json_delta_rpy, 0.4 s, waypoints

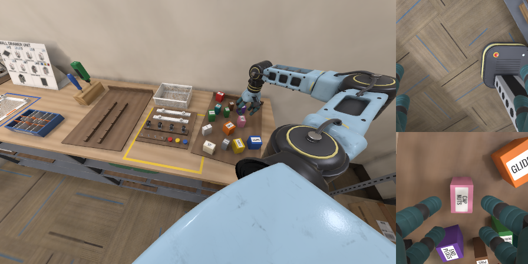R 327 -584 904, 0 0 -100, 65 76 0, 38, tips 18 -28 131, 19 27 132, -19 26 131, -19 -27 132. L 377 425 1143, 0 0 -100, 0 -100 0, 112, tips 19 66 131, 19 -66 131, -19 -66 131, -19 66 131. Base. Head -41 53. Camera 107 -50 1401, 45 -40 -80, -66 -75 0

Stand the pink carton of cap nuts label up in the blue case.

{"right": {"position": {"x": 0.0, "y": 0.7, "z": -59.6}, "rotation": {"roll": 0.1, "pitch": 0.0, "yaw": -1.2}, "grip": 0.39, "thumb": {"thumb_x": 0.0, "thumb_y": -1.8, "thumb_z": -0.1}, "index": {"index_x": 0.0, "index_y": 2.9, "index_z": -0.2}, "middle": {"middle_x": 0.0, "middle_y": 2.8, "middle_z": -0.2}, "ring": {"ring_x": 0.0, "ring_y": -2.8, "ring_z": -0.2}}, "left": {"position": {"x": 0.0, "y": -0.2, "z": 0.1}, "rotation": {"roll": 0.0, "pitch": -0.1, "yaw": 0.0}}, "base": {"forward": -0.1, "left": -0.2, "turn_left": 0.0}, "head": {"pan": 0.2, "tilt": 0.0}}
